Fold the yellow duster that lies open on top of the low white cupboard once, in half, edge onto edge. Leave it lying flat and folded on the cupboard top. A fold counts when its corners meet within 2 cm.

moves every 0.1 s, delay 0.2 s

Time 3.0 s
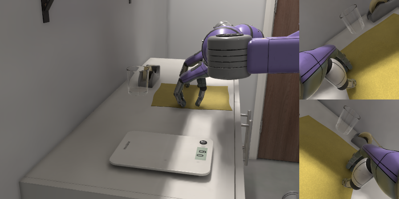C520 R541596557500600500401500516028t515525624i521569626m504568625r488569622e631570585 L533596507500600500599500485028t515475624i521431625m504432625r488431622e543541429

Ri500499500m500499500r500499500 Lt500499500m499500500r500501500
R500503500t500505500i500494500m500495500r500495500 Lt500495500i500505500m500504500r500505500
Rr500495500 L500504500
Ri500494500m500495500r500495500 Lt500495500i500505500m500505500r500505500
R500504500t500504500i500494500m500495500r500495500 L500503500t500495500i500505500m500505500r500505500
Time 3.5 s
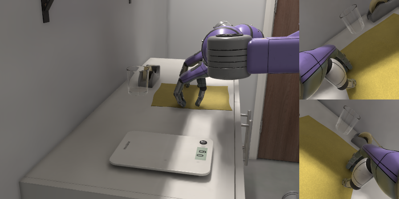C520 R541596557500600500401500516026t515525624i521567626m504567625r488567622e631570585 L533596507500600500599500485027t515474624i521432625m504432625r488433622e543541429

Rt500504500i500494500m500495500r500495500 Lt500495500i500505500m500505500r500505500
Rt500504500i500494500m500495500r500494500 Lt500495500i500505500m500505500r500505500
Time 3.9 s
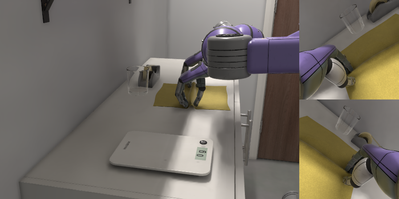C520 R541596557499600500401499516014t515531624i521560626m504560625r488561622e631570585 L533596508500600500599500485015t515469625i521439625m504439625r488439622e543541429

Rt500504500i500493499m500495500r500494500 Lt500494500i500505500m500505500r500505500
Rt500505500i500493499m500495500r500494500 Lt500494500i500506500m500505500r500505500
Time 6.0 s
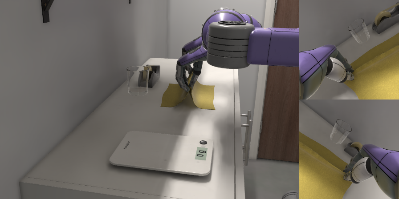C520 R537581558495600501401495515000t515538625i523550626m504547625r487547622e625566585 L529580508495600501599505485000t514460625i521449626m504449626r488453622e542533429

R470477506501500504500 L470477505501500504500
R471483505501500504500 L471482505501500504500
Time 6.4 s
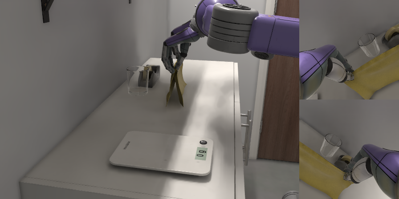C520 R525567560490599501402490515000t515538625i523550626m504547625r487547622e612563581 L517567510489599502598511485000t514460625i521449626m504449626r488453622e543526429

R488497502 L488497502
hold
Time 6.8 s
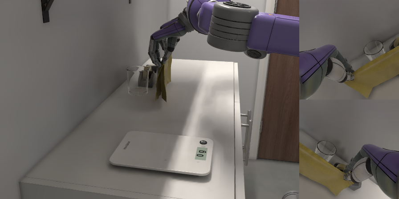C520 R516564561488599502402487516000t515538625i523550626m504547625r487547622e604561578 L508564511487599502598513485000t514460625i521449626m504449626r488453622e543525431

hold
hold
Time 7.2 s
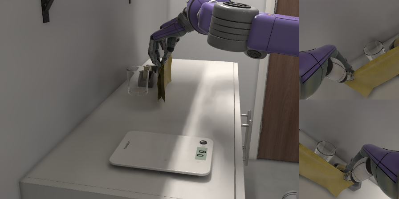C520 R516564561487599502402487516000t515538625i523550626m504547625r487547622e604561578 L508564511486599502598514485000t514460625i521449626m504449626r488453622e543526431

hold
hold
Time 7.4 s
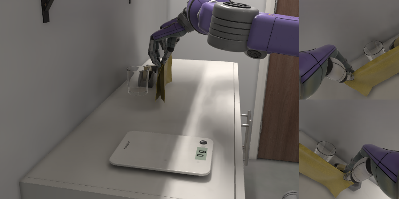C520 R516564561487599502402486516000t515538625i523550626m504547625r487547622e605561578 L508564511486599502598514485000t514460625i521449626m504449626r488453622e543526431

R512507498500500501500 L511507498500500501500
R524514496 L524514496
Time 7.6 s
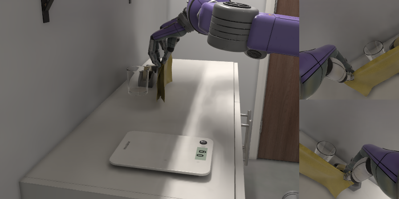C520 R516564561487599502402486516000t515538625i523550626m504547625r487547622e605561578 L508564511486599502598514485000t514460625i521449626m504449626r488453622e543526431

R532520495500499502500 L532520495500500502500e498507494
R535524494e541510513 L535524494500500502500e499507497
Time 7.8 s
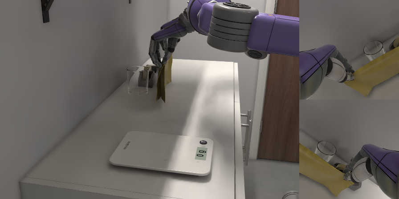C520 R518565561486599502402486516000t515538625i523550626m504547625r487547622e607562579 L510565511486599503598514485000t514460625i521449626m504449626r488453622e543526430

R536527493500500501500e546504512 L535527493500500502500e498511499
R535527494500500502500 L535527493e499514501
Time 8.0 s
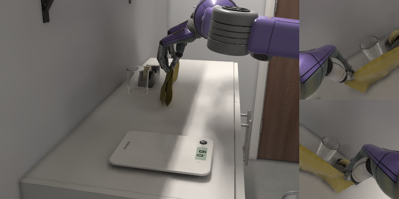C520 R524569560484599502402484516000t515538625i523550626m504547625r487547622e614565582 L516569510484599503598516485000t514460625i521449626m504449626r488453622e543528429

R535530494500500502500 L535530494499500501500e499516504
R534529495 L534529495499500502500e500515508
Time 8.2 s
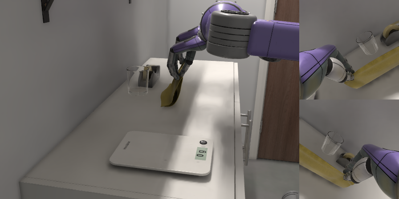C520 R532575559483599503403483516000t515538625i523550626m504547625r487547622e624566585 L524575509482598503597518485000t514460625i521449626m504449626r488453622e543530429

R531526495500500501500 L530527495e501515509
R526524495500500501500 L526524495500500501500e502515510
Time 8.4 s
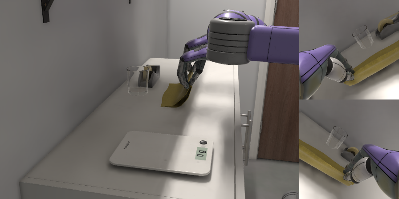C520 R540582558481598503403481516000t515538625i523550626m504547625r487547622e634566587 L532581507482598503597519484000t514460625i521449626m504449626r488453622e542534430

R520519496500499501500 L520519496
R515513497 L515514498
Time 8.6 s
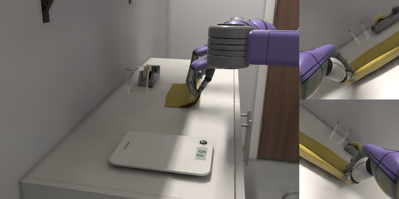C520 R547587557480598503403480516000t515538625i523550626m504547625r487547622e644563588 L538587506480598503597520484000t514460625i521449626m504449626r488453622e543537432

R508507498500500500500 L508508499
R503503500
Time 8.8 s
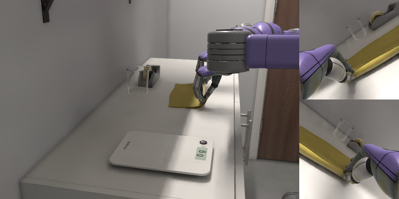C520 R551592556479598503404479515000t515538625i523550626m504547625r487547622e650559589 L543591506479598503597521484000t514460625i521449626m504449626r488453622e543540433

hold
hold
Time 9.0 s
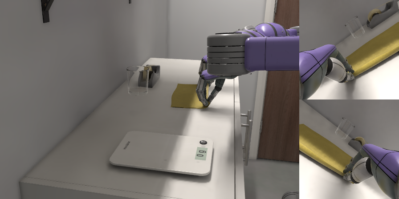C520 R553593555479598503404478515000t515538625i523550626m504547625r487547622e652557590 L545593505479598503597521484000t514460625i521449626m504449626r488453622e543541434

L501500500t502485495m501504498
R502499500t500506497i498499499m500505500r499507501 L502500499t502494497i500502499m500497499r499493501
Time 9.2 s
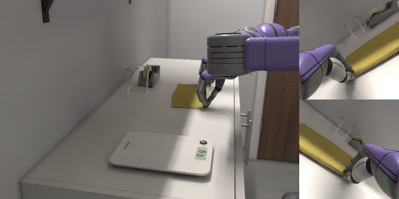C520 R553594555479598503404479515000t515538625i523550626m504547625r487547622e652557590 L545594505480598503597521484000t514460625i521449626m504449626r488453622e543541434

R506498500t500491499i499515501m500516501r499517501 L506498499t501510500i500484502m500484501r499480502
R510495499t500480500i500522501m500528502r499525501 L509494498t501522499i500476500m500480500r499470501
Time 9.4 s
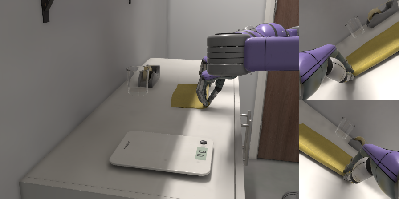C520 R553594555479598503404479515000t515538625i523550626m504547625r487547622e652557590 L545594505480598503597521484000t514460625i521449626m504449626r488453622e543541434

R509487499500500498500t500478500i499524499m500520500r500523500 L509487497500500499500t500523500i499478499m500479500r500480500e500486502
R506479501499500496500i499515499m500514499r501513498 L506479496499500497500i500487498r501492498e499471499
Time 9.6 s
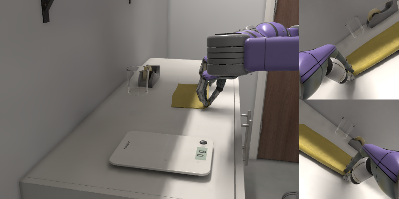C520 R554593555479598503404479515000t515538624i522553626m504553625r487554623e653554590 L546593505480598503597521484001t515461624i521446626m504444625r487445623e543541435

R504470506499500495500t500495500r501506498 L502470493499501495500i500495499r501497498e500459492
R504465512499500493500 L500463489499500494500e501453484
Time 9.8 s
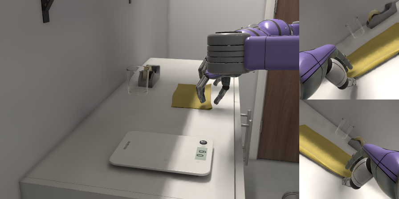C520 R557591555480598503403480515033t515522625i522570626m504571626r486571623e654550591 L548591504480598503597520484034t515478625i521428626m504430626r486426623e543539435

R502462516499500493500 L498461484499500493500
R501463518499500493500 L495464483498500493500r500499500e503470473
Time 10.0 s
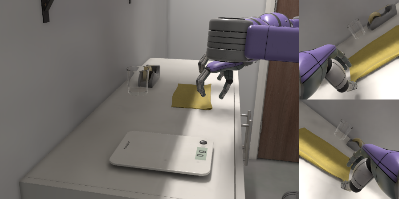C520 R558585556483599502403483516044t515517624i521576625m504576625r487576621e654546591 L549585503483599503597517484044t515483624i521424625m504424625r487425622e543531434

R499466519499500493500 L493467482498500493500e504474472
R499470519499500494500 L493470483499500494500
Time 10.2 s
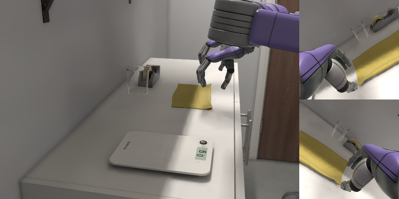C520 R559576560489599501402489516045t515517625i521577625m504577625r487577621e653542592 L549576500488599502598512484045t515484624i521423625m504423625r487423621e544522428

R499474518500500495500 L493474484499500495500
R498480515500501496500 L494479487499500496500
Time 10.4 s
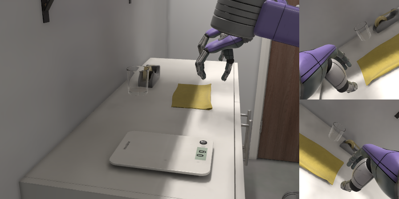C520 R559569564494600501401494516045t515517625i521577625m504577625r487577621e652536592 L548569496493600501598507484045t515484624i521423625m504423625r487423621e545516422

R499489509 L496489492
R500496503500500499500 L498497497500500499500
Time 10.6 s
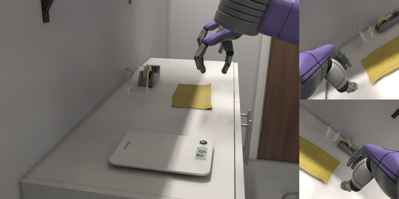C520 R559563568498600500401498515045t515517625i521577625m504577625r487577621e652531592 L547563492497600500599503483045t515484624i521423625m504423625r487423621e545514417

hold
hold
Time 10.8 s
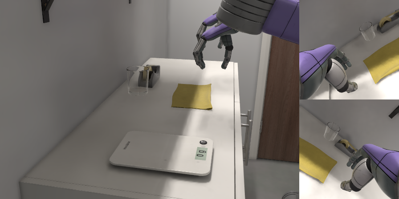C520 R558560570500600500401500516045t515517625i521577625m504577625r487577621e652528592 L546560490499600500599501483045t515484624i521423625m504423625r487423621e546513414

hold
R500501500
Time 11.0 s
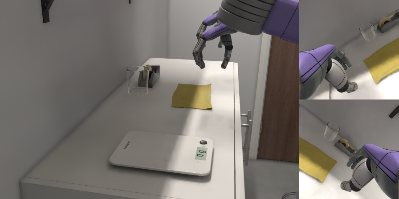C520 R558560570500600500401500516045t515517625i521577625m504577625r487577621e652527592 L546560490500600500599500483045t515484624i521423625m504423625r487423621e546513414

hold
hold
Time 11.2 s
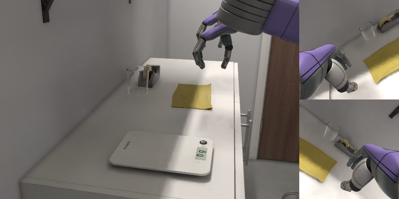C520 R558560570500600500401500516045t515517625i521577625m504577625r487577621e652527592 L546560490500600500599500483045t515484624i521423625m504423625r487423621e546513414

hold
hold
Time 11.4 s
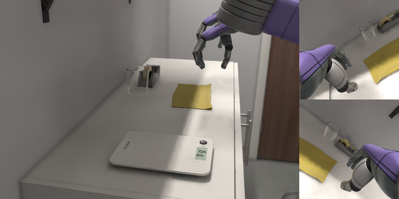C520 R558560570500600500401500516045t515517625i521577625m504577625r487577621e652527592 L546560490500600500599500483045t515484624i521423625m504423625r487423621e546513414

hold
hold
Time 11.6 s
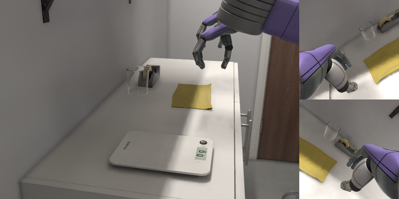C520 R558560570500600500401500516045t515517625i521577625m504577625r487577621e652527592 L546560490500600500599500483045t515484624i521423625m504423625r487423621e546513414

hold
hold
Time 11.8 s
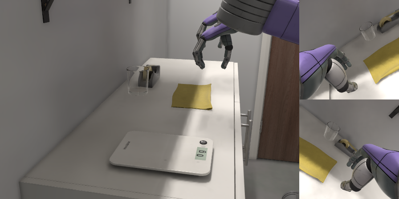C520 R558560570500600500401500516045t515517625i521577625m504577625r487577621e652527592 L546560490500600500599500483045t515484624i521423625m504423625r487423621e546513414

hold
hold
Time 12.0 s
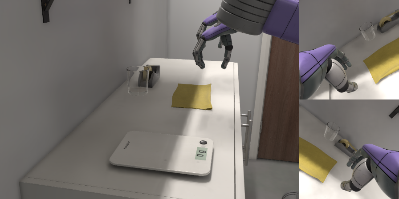C520 R558560570500600500401500516045t515517625i521577625m504577625r487577621e652527592 L546560490500600500599500483045t515484624i521423625m504423625r487423621e546513414

done
